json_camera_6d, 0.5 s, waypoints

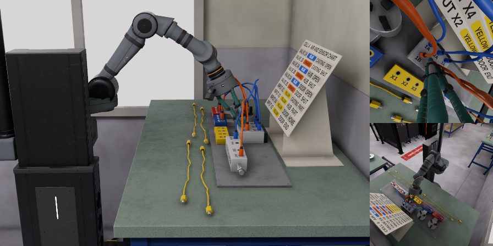R 221 -9 1752, 50 83 24, 87 -48 -15, 18. Base. Camera 1444, -1 -96 -29
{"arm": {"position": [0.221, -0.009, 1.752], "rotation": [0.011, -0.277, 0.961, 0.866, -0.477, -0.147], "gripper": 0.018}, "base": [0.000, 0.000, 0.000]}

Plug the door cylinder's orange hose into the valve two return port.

{"arm": {"position": [0.220, -0.010, 1.751], "rotation": [0.014, -0.276, 0.961, 0.880, -0.453, -0.142], "gripper": 0.000}, "base": [0.000, 0.000, 0.000]}
